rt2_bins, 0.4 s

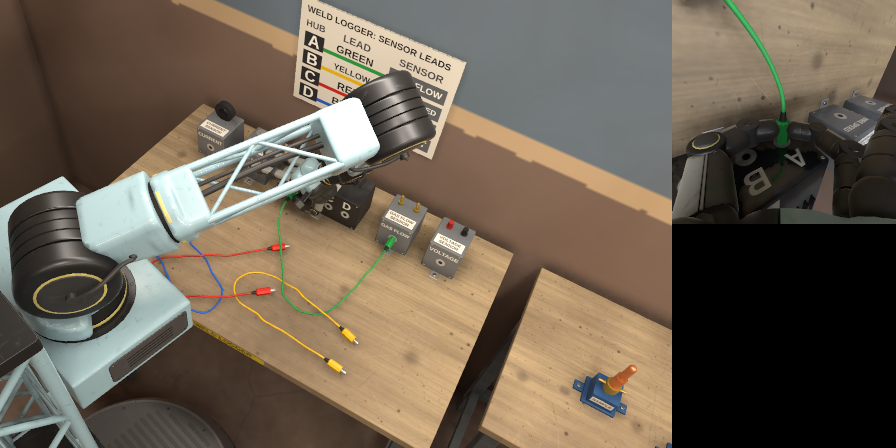R 688 148 45, -9 55 -83, -19 81 55, 8, tips 0 -18 157, 30 125 157, 0 13 159, -30 122 160. Base. Camera -102 -538 1227, 53 35 -77, 67 -73 13

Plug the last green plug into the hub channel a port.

0 125 127 127 128 129 129 255 128 128 128 128 128 128 128 128 128 128 128 128 128 128 128
